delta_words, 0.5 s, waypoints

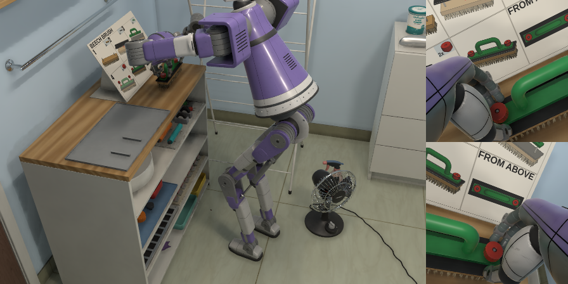R -211 1014 2103, -8 99 -14, -85 1 53, 34, tips 14 23 124, 24 72 125, 6 71 125, -10 41 61. L -261 1013 1949, 6 98 17, 96 -1 -28, 35, tips 15 -22 124, 24 -71 125, 6 -72 125, -11 -42 59. Base. Camera 1081, -2 59 81, 100 3 0

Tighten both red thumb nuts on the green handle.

R left 4 up 1 away 2 tipnear 1 ccw 50 tipleft 1 close 7t501504500i499493500m501494500r500499504 L left 2 away 1 tipnear 1 ccw 50 tipleft 1 close 7t500496500i500505500m500507500r501501506
